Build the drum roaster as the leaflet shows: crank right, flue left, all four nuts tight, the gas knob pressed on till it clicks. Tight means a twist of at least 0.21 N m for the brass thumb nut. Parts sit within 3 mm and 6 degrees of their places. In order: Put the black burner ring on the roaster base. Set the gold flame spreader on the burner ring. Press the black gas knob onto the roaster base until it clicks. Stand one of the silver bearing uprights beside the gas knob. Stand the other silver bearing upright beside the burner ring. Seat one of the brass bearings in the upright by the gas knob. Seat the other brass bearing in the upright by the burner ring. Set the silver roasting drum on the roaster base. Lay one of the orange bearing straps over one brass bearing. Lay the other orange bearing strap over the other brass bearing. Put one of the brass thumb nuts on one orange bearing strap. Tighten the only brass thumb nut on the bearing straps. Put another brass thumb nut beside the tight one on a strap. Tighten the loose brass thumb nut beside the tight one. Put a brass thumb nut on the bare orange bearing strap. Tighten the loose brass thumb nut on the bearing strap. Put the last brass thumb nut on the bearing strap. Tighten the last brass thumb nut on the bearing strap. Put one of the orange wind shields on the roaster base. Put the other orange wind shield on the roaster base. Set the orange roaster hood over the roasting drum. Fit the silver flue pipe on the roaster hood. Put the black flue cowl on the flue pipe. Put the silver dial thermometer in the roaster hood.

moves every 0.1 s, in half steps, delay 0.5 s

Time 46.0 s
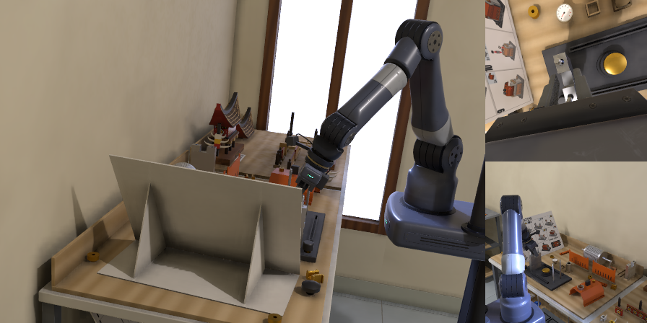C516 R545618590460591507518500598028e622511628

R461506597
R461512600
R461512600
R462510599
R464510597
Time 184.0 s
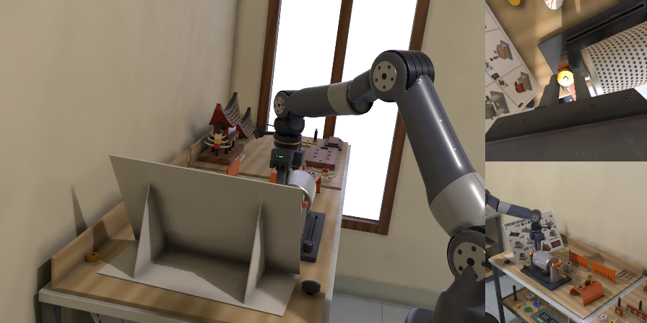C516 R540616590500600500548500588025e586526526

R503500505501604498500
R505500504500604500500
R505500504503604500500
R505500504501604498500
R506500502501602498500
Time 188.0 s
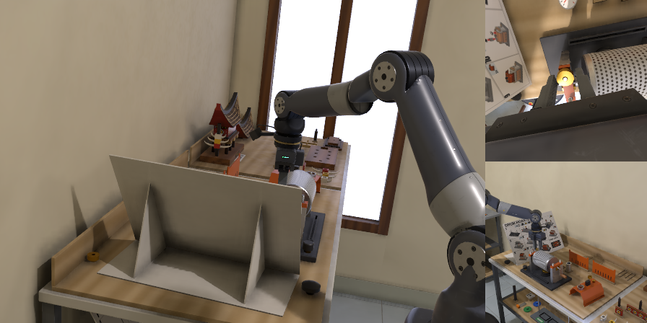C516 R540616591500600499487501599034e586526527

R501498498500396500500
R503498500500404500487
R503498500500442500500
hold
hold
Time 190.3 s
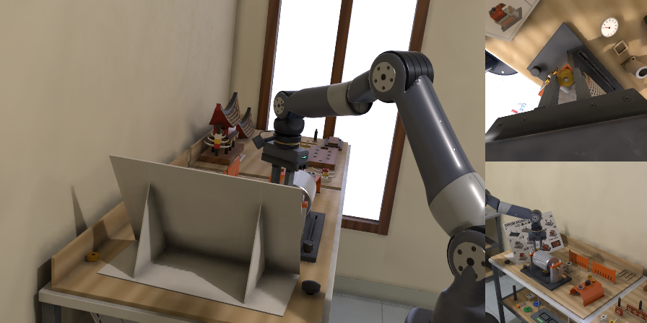C516 R540616591500600500437500577026e586526527

R502498501500606500500
R502498501500606500500
R503498503500604500500
R503498503500604500500
R504498501500606500500
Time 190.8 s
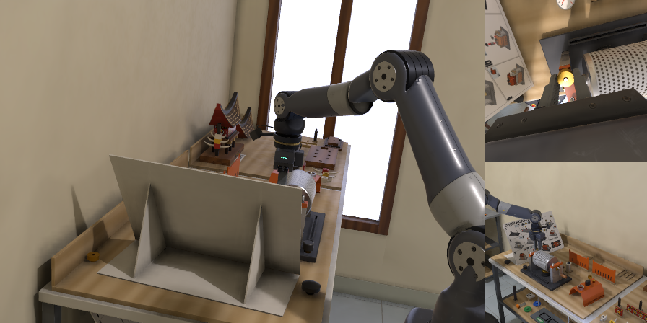C516 R540617590500600500529500596026e586526526

R504498501500608500500
R504498501500606500500
R504498501501606498500
R504498501501604498500
R504498501500606500500
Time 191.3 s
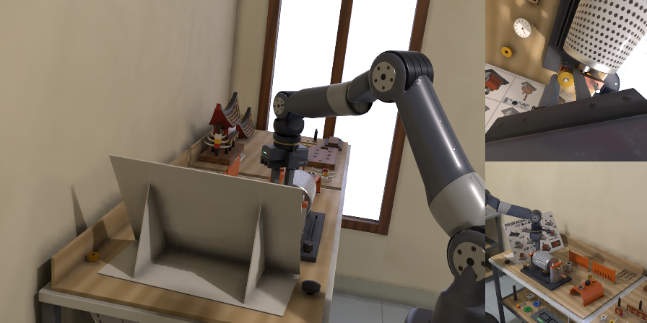C516 R540617590500600500596501529025e585526526

R504498501500606500500
R504498501500606500500
R504498501500606500500
R504498501500606500500
R504498501500606500500
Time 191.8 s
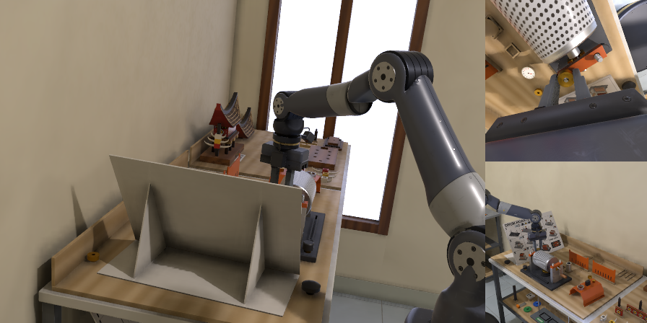C516 R539617590500600500577500436025e585526526

R504498501500604500500
R504498501500604500500
R504498501500598500514
R504498501500562500509
R504498498500518500500
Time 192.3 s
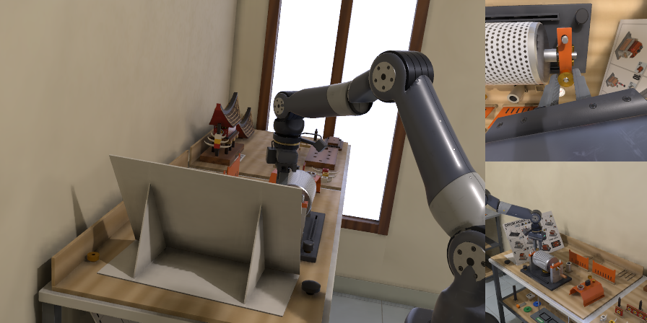C516 R539617590499600500489500401025e586526526

R501498498500462500500
R501500498500418500500
R501500498500400500500
R501498498500398500500
R501498498500396500500
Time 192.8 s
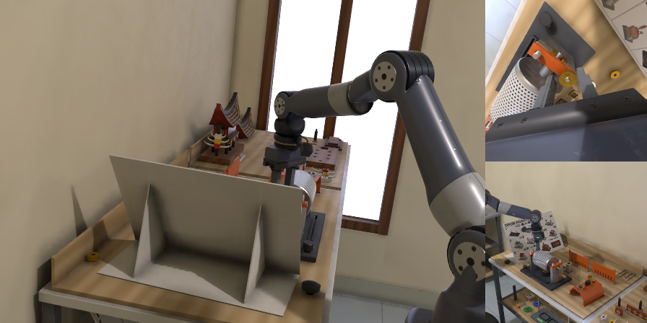C516 R540617591500600500431500427034e586526526

R501498498500396500500
R501498498500396500500
R501498498500396500500
R501498498500396500500
R501498498500396500500
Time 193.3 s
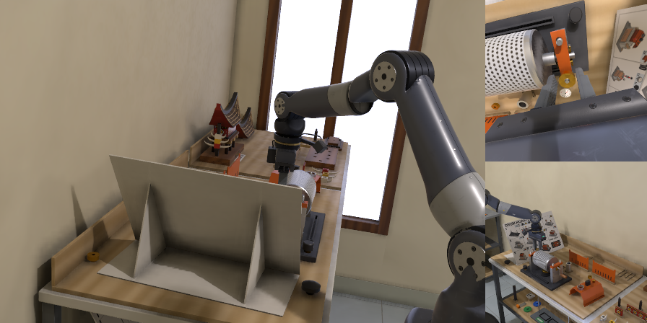C516 R540617590500600500513500401034e586526526

R500500500500396500500
R500500500500398500500
R501498498500398500500
R501498498500398500500
R501498498500396500500
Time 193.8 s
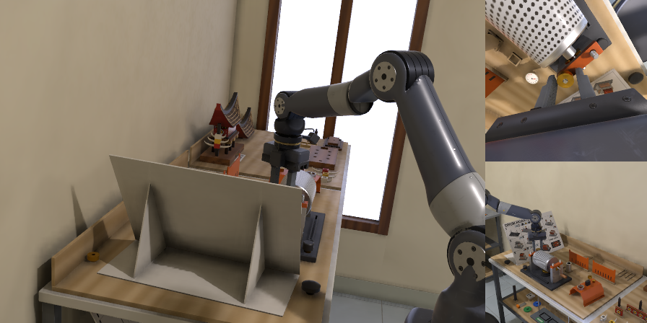C516 R540617590500600500590500456034e586526526

R500500500500396500500
R501500498500398500500
R501500498500396500500
R501498498500396500500
R500498500500398500500
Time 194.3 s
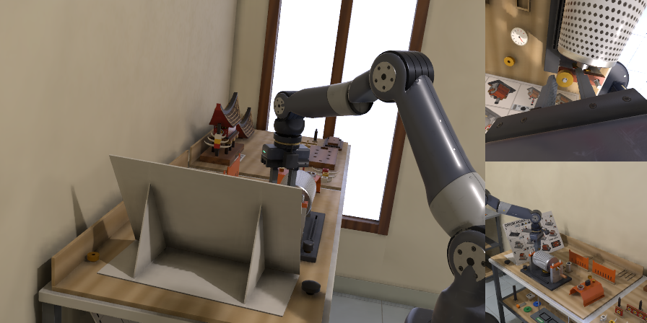C516 R540617590500600500586500551034e586526526

R501498498500396500500
R501498498500396500500
R501498498500398500500
R500500500500398500500
R501500498500396500500
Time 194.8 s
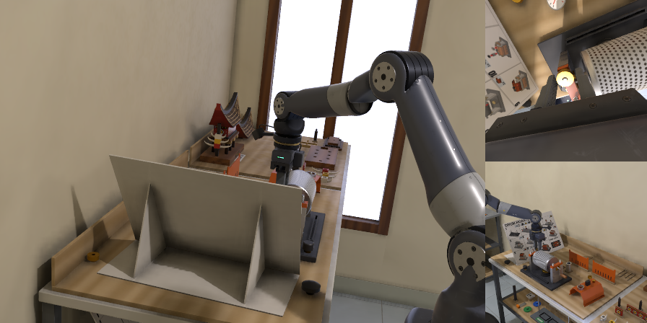C516 R540617591500600500506500600034e585526527

R501498498500396500500
R501496498500396500500
R501498498500404500487
R501498498502440501500
hold
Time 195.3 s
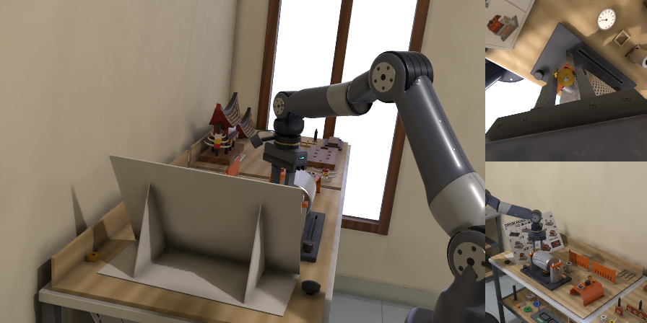C516 R540617591501600500421501561034e585526527

R504498498
hold
R504498498498502499494
hold
hold
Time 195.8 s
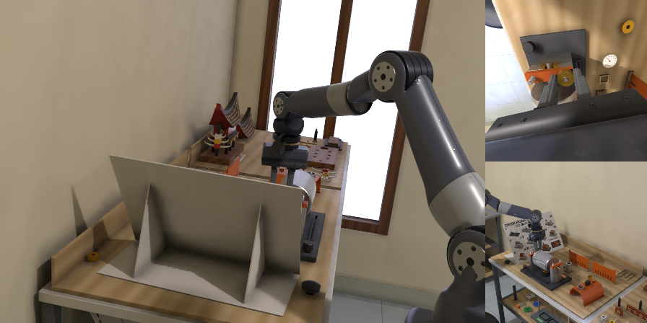C516 R539617591500600501400500498027e585526526

hold
R504498498500516500490
R504498498500532500500
R504500498500538500500
R504500498500538500500
R504500498500538500500
R504500498500542500500
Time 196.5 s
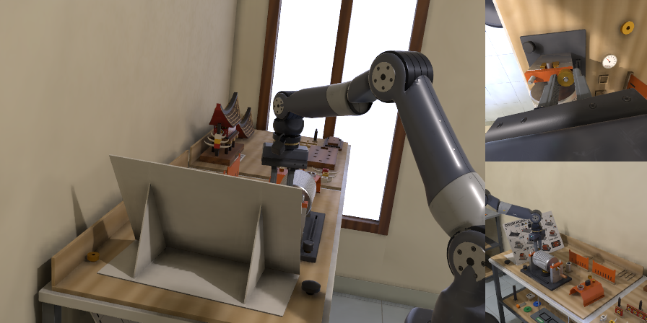C516 R539617591500600500400500500027e585526526

R504500498500568500500
R503500500500596500500
R503500500500608500500
R503500500500610500500
R503500500500610500500
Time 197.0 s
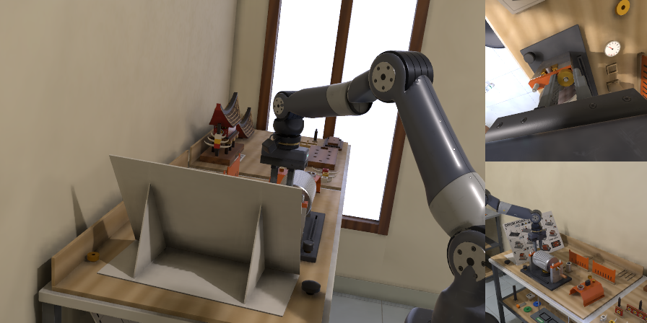C516 R539617591500600500406500534026e585526526

R503500500500608500500
R503500500500610500500
R502500501500610500500
R502500501500610500500
R502500501500608500500
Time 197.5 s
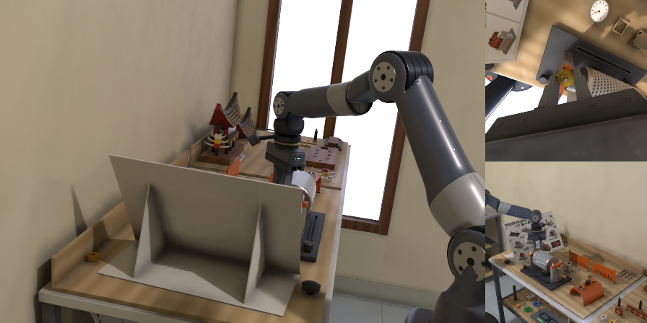C516 R540617591500600500469500595026e585526526

R503500503500608500500
R503500503500606500500
R503500503502588501500
R503500503503568500500
R503500503501560498500
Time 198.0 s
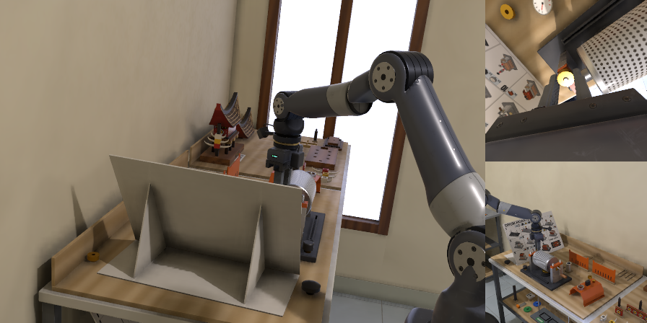C516 R540617590500600500565500576026e585526526

R503500503500558500500
R503500503500544500500
R501498498500492500500
R503498497500478500500
hold
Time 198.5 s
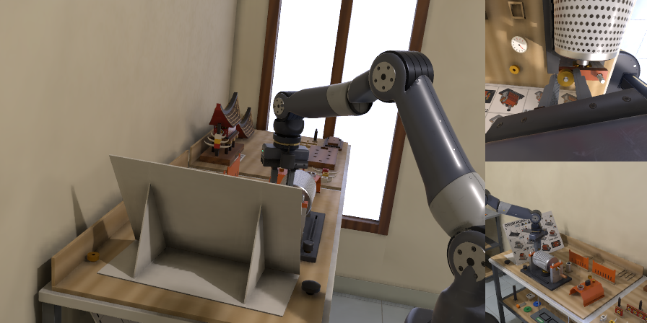C516 R540617590500600500600500505026e585526526

hold
hold
R501498498500510500500
R501498498500520500500
R501498498500526500500
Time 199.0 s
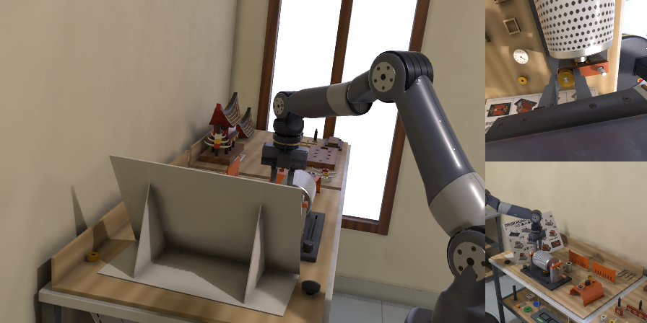C516 R539617590500600500600500491027e585526526

R501498498500526500500
R501498498500516500500
R501498498500506500500
hold
hold
R500498500500510500500
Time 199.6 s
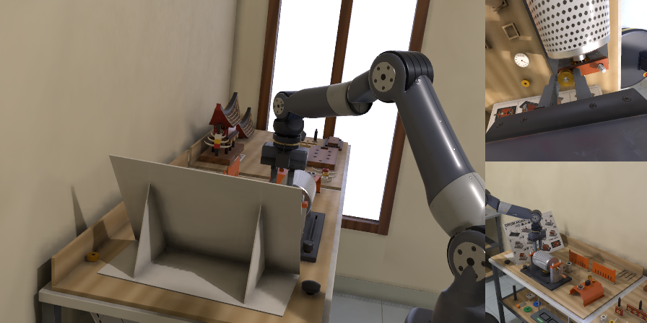C516 R539617590500600500597500478027e585526526

R500498500500518500500
R500500500500522500500
R500500500502520501500
R500500500502512501500
hold
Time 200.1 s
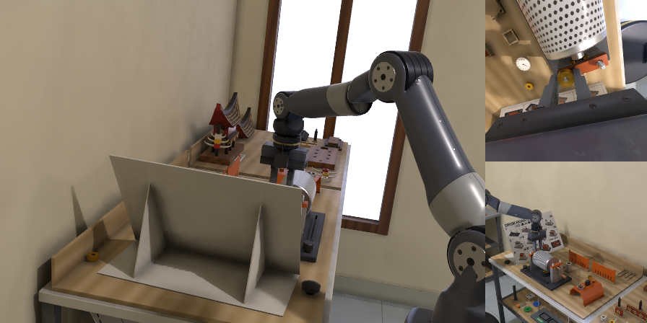C516 R539617590500600500596500472027e585526527

hold
R500500497500510500500
R500500497500522500500
R500500497500526500500
R501500498500522500500
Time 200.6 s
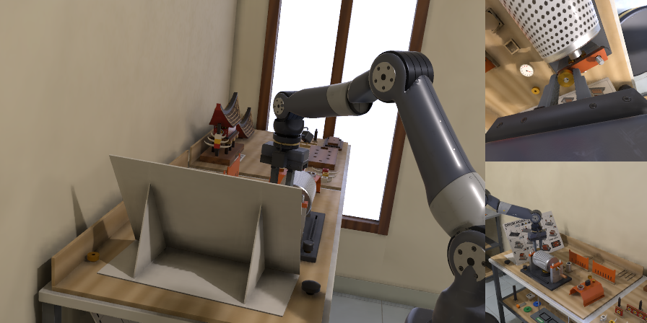C516 R539617590500600500591500458026e585526527

R501498498500514500500
hold
hold
R502498501500512500500
R502498501500520500500
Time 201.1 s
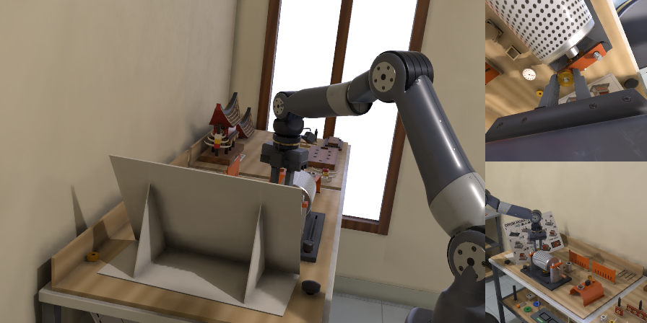C516 R539617590500600500583500445025e585526526

hold
R502498501500506500500
hold
hold
R502498501500502500515
